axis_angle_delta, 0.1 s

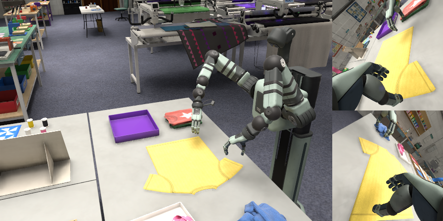R 468 -108 93, 0 0 -100, 51 86 0, 59, tips 13 5 104, 17 80 105, 3 75 105, -10 75 102. L 409 197 114, 0 1 -100, -81 59 1, 59, tips 13 -5 104, 17 -79 106, 4 -75 105, -10 -75 102. Base. Camera 1045 1186 893, -26 -86 -44, -95 30 -3

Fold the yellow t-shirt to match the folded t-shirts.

right position: -1.3 -1.2 -1.2; rotation: 0.00 0.01 1.00 7.5; gripper: 5.4; thumb: 0.0 0.2 0.0; index: 0.0 -0.5 0.1; middle: 0.0 -0.4 0.0; ring: 0.0 -0.4 0.0
left position: -1.6 -2.5 -2.0; rotation: -0.06 0.01 -1.00 8.5; gripper: 5.4; thumb: 0.0 -0.5 0.0; index: 0.1 0.0 0.0; middle: 0.0 0.2 0.0; ring: 0.0 0.2 0.0
base: 0.0 0.0 0.0
